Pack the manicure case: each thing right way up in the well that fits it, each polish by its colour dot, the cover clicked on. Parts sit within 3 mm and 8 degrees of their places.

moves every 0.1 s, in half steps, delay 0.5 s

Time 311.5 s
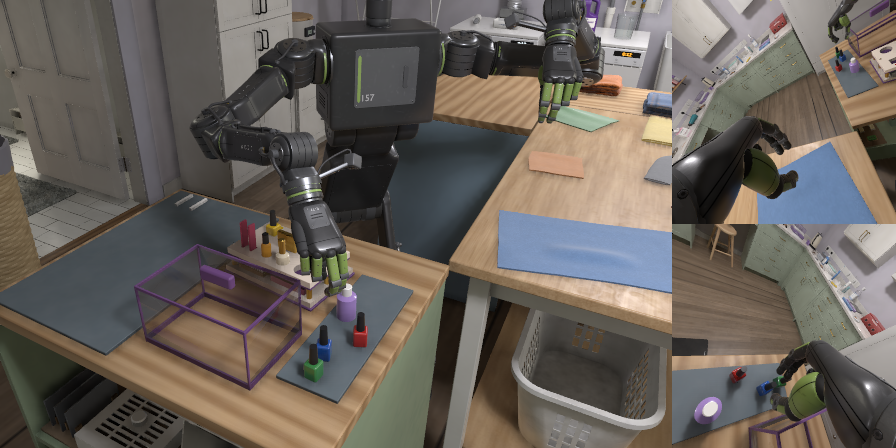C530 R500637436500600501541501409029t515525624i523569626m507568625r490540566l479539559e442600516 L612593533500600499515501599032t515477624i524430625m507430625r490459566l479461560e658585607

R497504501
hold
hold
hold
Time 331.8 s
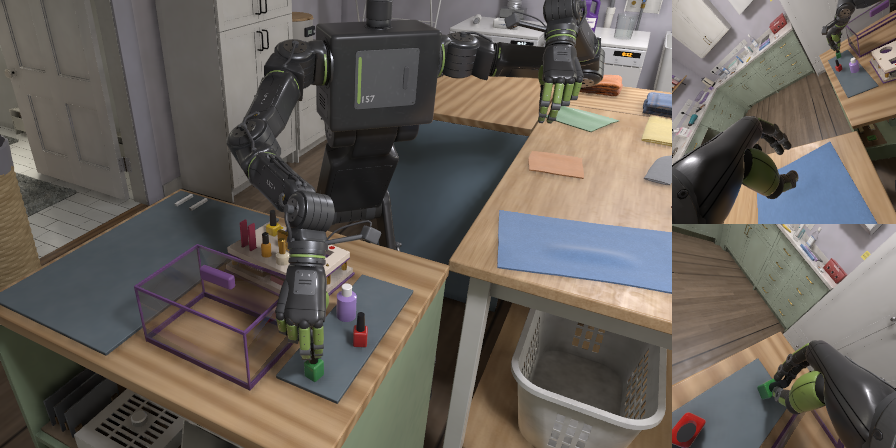C530 R495656419500600500495500400006t516535624i523556625m506556625r490542558l478542553e460605511 L612593533500600499515501599032t515477624i524430625m507430625r490459566l479461560e658586606

R499446502
R500434504t500507498i500497499
R502430512500496500500
R510446532500484500500
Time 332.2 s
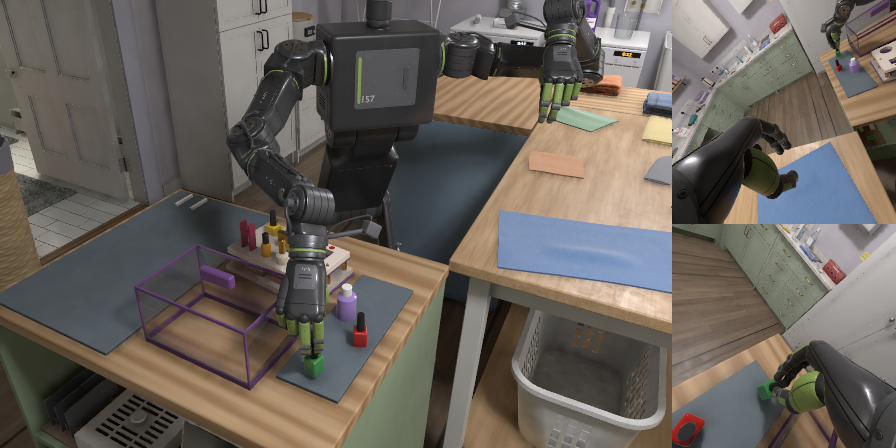C530 R495653419500600500495500400006t516535624i523556625m506556626r490543557l478542552e459604511 L612593533500600499515501599032t515477624i524430625m507430625r490459566l479461560e658586606

R517468554500472500500
R520484567500466500500
R521494569501464498500t500509497e450508521
R521500569503466499500t500510497i499496499m500494497
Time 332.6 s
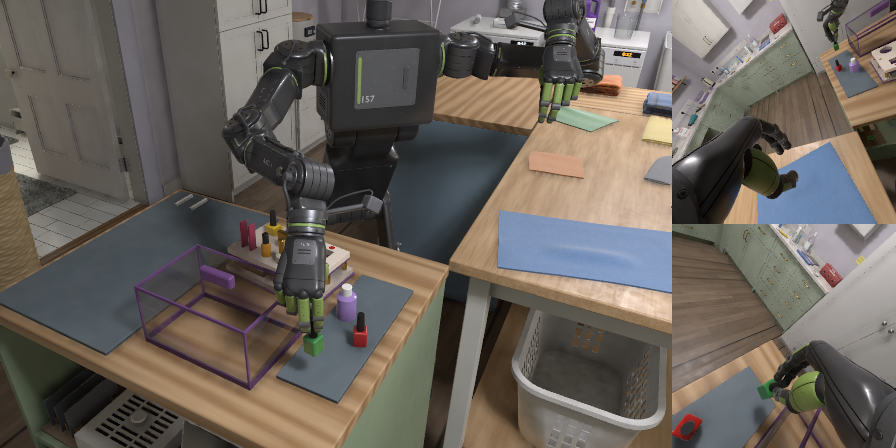C530 R495640419500600500496500400006t515535625i524556625m506556626r490543557l478542552e458600510 L612593533500600499515501599032t515477624i524430625m507430625r490459566l479461560e658586606

R523498570502466501500l500500499
R522498572500464500500i499496498
R519494570501464498500r499500499
R514496571503464499500
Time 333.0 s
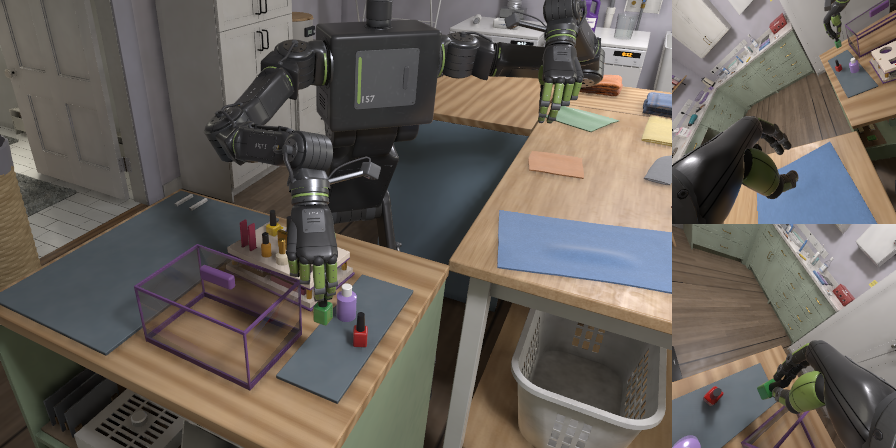C530 R499634430500600499516499401006t515535625i524556625m506556626r490543557l478542552e449600513 L612593533500600499515501599032t515477624i524430625m507430625r490459566l479461560e658586606

R512498572501464498500
R507500572500464500500
R505500571502466501500
R503500571503466499500
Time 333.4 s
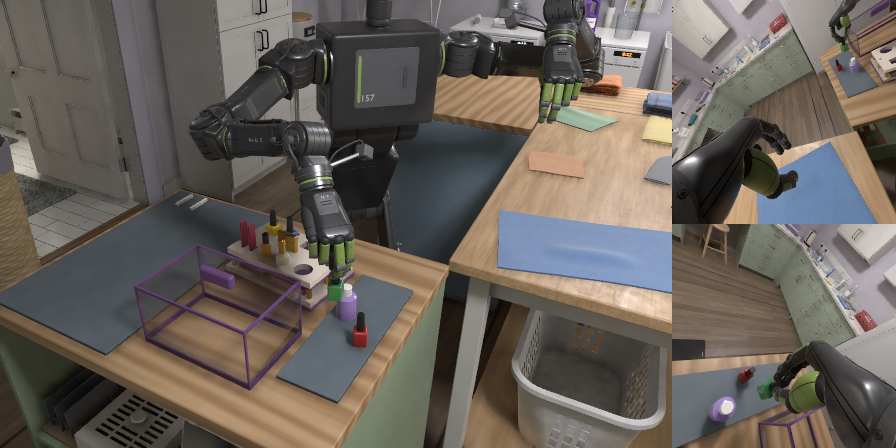C530 R504634446499600499542499409005t515535624i524555625m507556626r490543557l478542551e439601518 L612593533500600499515501599032t515477624i524430625m507430625r490459566l479461560e658585607

R503500571501464498500
R500500569500464500500
R495500569502466501500
R486502566503466499500e466488525
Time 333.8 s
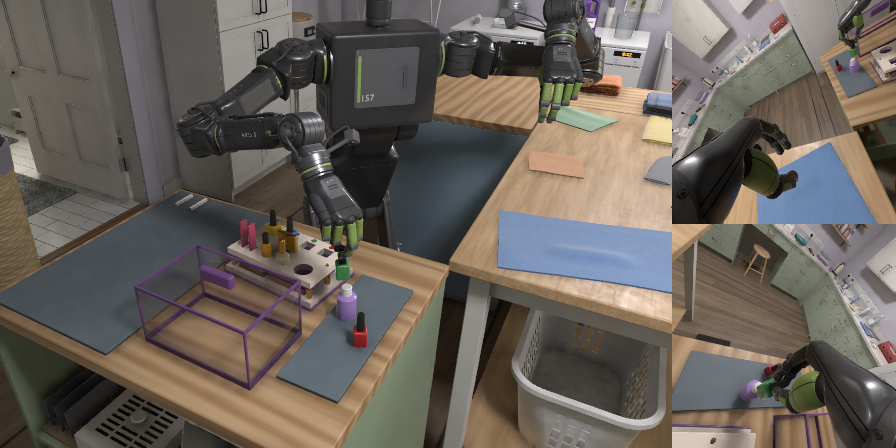C530 R506634461499600499565500424006t515535624i524556625m507556626r489543556l478542551e431602523 L612593533500600499515501599032t515477624i524430625m507430625r490459566l479461560e658585607

R475504561501464498500e464486530
R462504556500464500500e461486536
R455502551500466500500e463482539
R451504547502468501500e464482539
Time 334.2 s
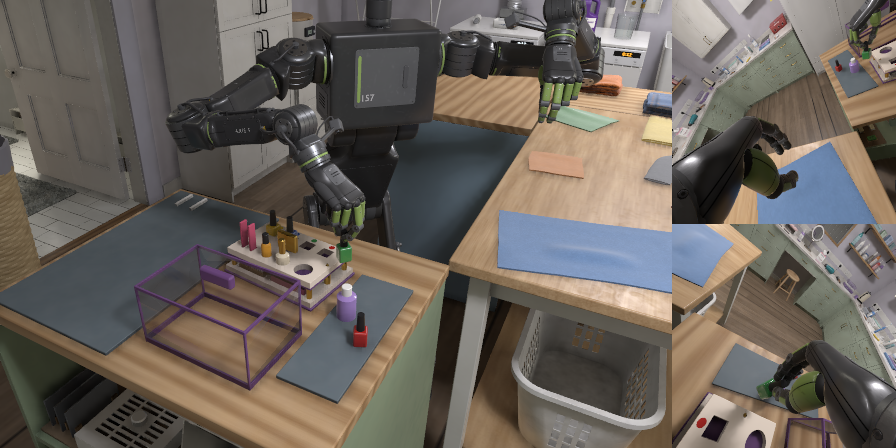C530 R506634476499600499582500443005t515535624i524556625m507556626r489543556l478542551e424602528 L612593533500600499515501599032t515477624i524430625m507430625r490459566l479461560e658585606

R451504540502470501500i499497499m499493496e468480536
R457506536502472501500t500508498m499494497
R464506530501476498500t500509497m499493496
R474514522500484500500t500508497m500494497
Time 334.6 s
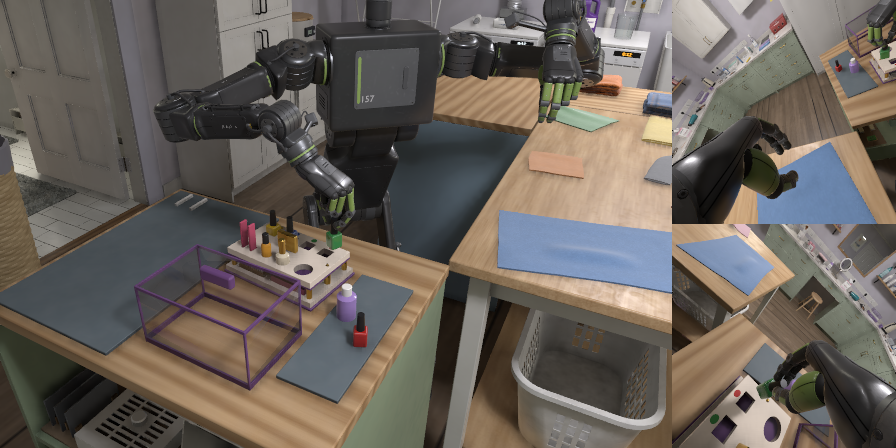C530 R500635489500600499595500468005t515535624i524556625m507556626r489543556l478542551e416599535 L612593533500600499515501599032t515477624i524430625m507430625r490459566l479461560e658586606

R486524514502492501500t500506498i499498500m500495498
R495522507502496501500r500500501l501500501
R499514502
R499506502
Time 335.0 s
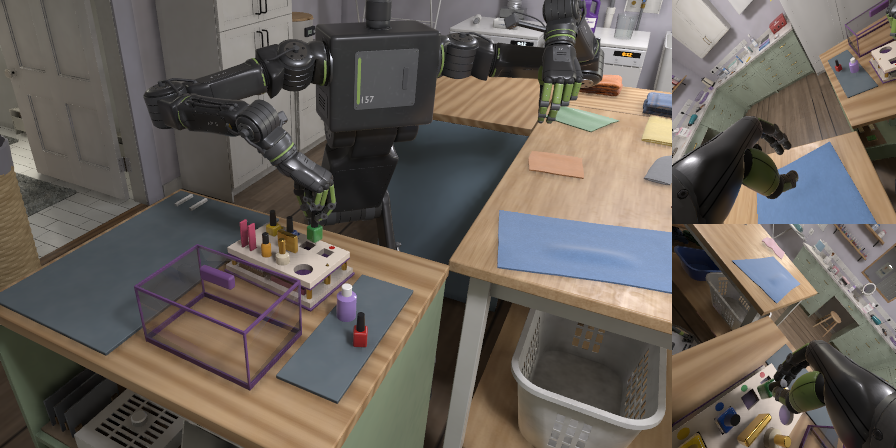C530 R490636497500600499599500489006t515535624i524556625m506556625r489543556l478542551e409595543 L612593533500600499515501599032t515477624i524430625m507430625r490459566l479461560e658586606

hold
R499498502
hold
hold
